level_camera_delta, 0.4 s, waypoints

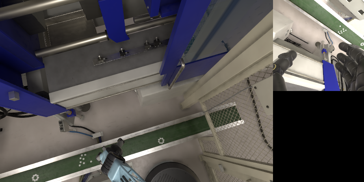R -157 1081 -64, -18 97 15, -68 -1 -73, 105, tips 0 -69 176, 30 59 178, 0 59 178, -30 59 178. Camera 2203, -1 97 26, 100 1 0

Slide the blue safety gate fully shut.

R578501570511515513469t500515500i500482500m500482500r500482500
